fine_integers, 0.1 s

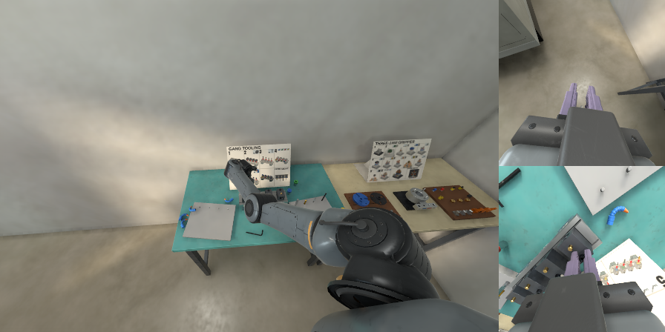R 464 -589 979, 0 -1 -100, 100 -6 0, 12. L 532 294 1103, 60 11 -79, 3 -99 -12, 20. Base. Head -65 46. Camera 194 -73 1810, 29 -63 -72, -91 -42 0
46434,-58911,97868,22826,21555,-94,1203,53158,29449,110347,-28618,73,-9643,2046,0,0,0,-11324,8082

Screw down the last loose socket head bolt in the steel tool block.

46476,-59023,97972,22823,21558,-94,2703,53187,29422,110367,-28620,71,-9646,2047,6,2,-1,-11319,8084
